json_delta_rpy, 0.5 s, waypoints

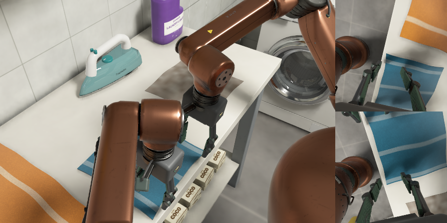R 515 30 57, 10 0 -99, 99 0 10, 66. L 514 221 57, 11 0 -99, 99 -1 11, 66. Camera 245 549 727, 41 -60 -69, -82 -57 0

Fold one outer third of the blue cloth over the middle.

{"right": {"position": {"x": 3.8, "y": 1.4, "z": -24.3}}, "left": {"position": {"x": 3.7, "y": 0.8, "z": -23.5}, "rotation": {"roll": 0.0, "pitch": 0.0, "yaw": 0.5}}}
